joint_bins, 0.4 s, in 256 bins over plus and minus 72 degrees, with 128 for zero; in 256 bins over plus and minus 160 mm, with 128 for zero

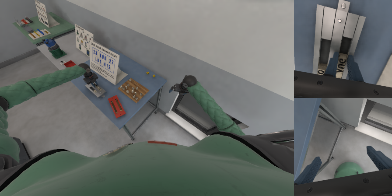R joints 0 39 -14 126 35 -92 44, 583 -309 107, 28 8 -96, -18 -98 -13, 110. L joints 60 54 -83 84 73 -70 -104, 795 437 37, 0 0 -100, 69 -72 0, 22. Torso joints 914. Base. Camera 130 -6 798, 52 -5 -85, -10 -99 0

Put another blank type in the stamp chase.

128 128 128 128 128 128 128 255 129 129 129 131 128 126 129 70 128 128 128 128
